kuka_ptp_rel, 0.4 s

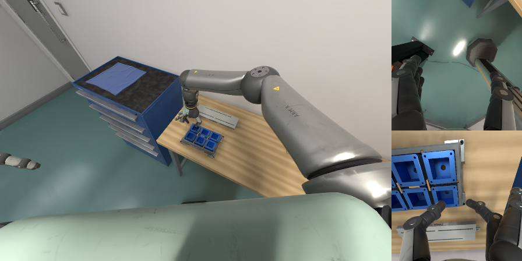R joints 87 0 -113 56 -68 10 90, 614 -13 89, 1 0 -100, 52 85 1, 38, tips 0 -31 145, 23 97 134, 0 25 147, -23 99 133. L joints 35 131 -20 133 -80 38 -153, 266 474 407, 0 0 -100, 0 -100 0, 126, tips 0 76 145, 23 -74 147, 0 -74 147, -23 -74 147. Torso joints 868. Base. Camera 126 -2 723, 56 -4 -83, -7 -100 0

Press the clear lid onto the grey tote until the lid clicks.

R: PTP_REL {A1 1.30, A2 0.59, A3 0.98, A4 1.35, A5 -1.29, A6 0.15, A7 0.38}
R: GRIP(39.2)
R: SET_thumb({thumb_x 0.0, thumb_y 2.0, thumb_z 0.3})
R: SET_index({index_x 0.0, index_y 1.8, index_z -1.7})
R: SET_ring({ring_x 0.0, ring_y 1.3, ring_z -2.1})
